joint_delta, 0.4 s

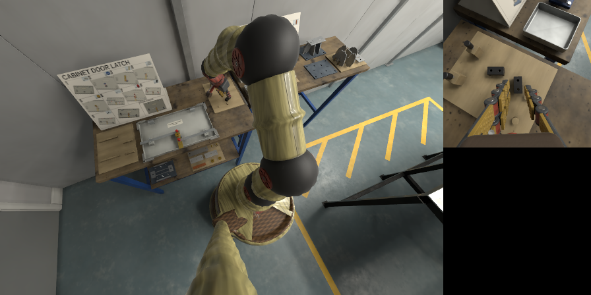R joints 4 2 40 93 -36 38 88, 594 -143 67, 18 -37 -91, -90 -43 0, 29. Torso joints 148. Base. Camera 31 165 755, 35 -18 -92, -44 -90 0

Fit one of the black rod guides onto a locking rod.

R496500505498488501513500 B500500500
